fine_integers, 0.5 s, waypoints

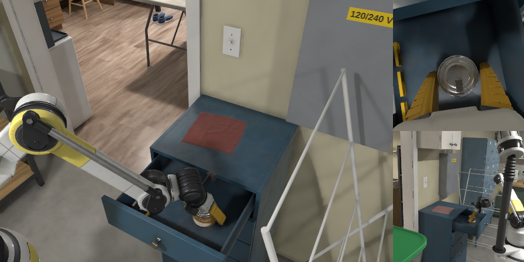R 702 53 20, 26 27 -93, 71 -71 0, 100. Camera 496 -631 982, 19 74 -64, 97 -26 -1
70225,5257,2043,-27227,-11306,-5274,10001

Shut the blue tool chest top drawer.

69515,5052,9705,-27224,-11305,-5268,9997
